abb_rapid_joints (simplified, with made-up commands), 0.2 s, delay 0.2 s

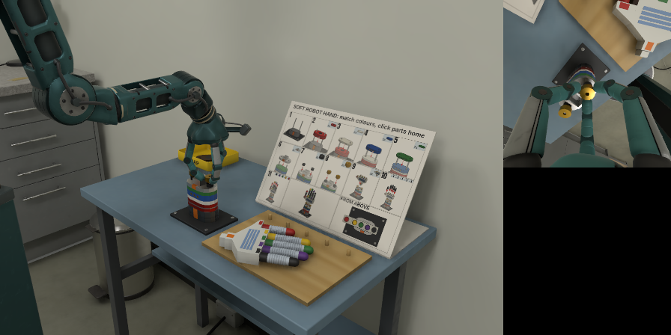R joints 26 7 85 11 -53 162, 452 -163 133, 0 0 -100, -98 20 0, 24, tips 0 -20 152, 18 10 152, -18 10 152. Torso joints 830. Base. Camera -506 -655 590, 86 34 -38, 37 -93 -1
MoveAbsJ [26.2,6.7,85.3,11.5,-53.5,161.9], v10, fine, tool0;
g_MoveTo 24.4;
Set_thumb [0.0,-20.3,152.1];
Set_index [17.9,10.3,152.0];
Set_middle [-17.9,10.3,151.7];
Set_torso [830.4];
Set_base [0.0,0.0,0.0];

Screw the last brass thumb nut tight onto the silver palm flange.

MoveAbsJ [26.4,6.7,85.3,12.8,-53.9,159.7], v30, fine, tool0;
g_MoveTo 41.1;
Set_thumb [0.0,-27.9,152.1];
Set_index [24.9,14.2,152.0];
Set_middle [-26.1,14.9,151.7];
